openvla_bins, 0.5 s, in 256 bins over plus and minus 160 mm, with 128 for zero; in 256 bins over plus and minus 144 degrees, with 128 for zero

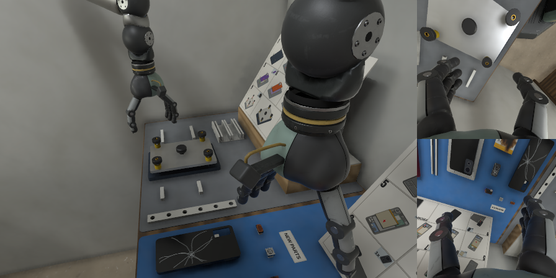R 112 107 331, 5 85 53, -57 -41 71, 126, tips 0 -75 145, 23 74 147, 0 74 147, -23 74 147. L -164 -53 740, 4 85 53, -83 33 -46, 97, tips 0 61 146, 23 -56 147, 0 -55 147, -23 -56 147. Base. Camera 464, -5 -85 -53

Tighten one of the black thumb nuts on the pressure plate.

128 128 128 128 128 128 255 128 128 128 128 128 128 128 128 128 128 128 128 129 141 137 128 128 128 133 128 119 127 128 142 128 128 141 128 128 142 128 128 128 128
